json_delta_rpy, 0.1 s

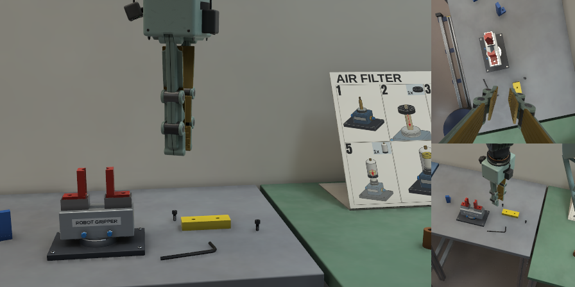R 530 -584 177, 2 -1 -100, -36 -93 0, 30. Camera 597 257 336, -15 -97 -20, -99 15 0

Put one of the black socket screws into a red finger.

{"arm": {"position": {"x": -24.9, "y": -1.9, "z": 0.9}, "rotation": {"roll": 0.1, "pitch": 0.0, "yaw": -3.6}}}
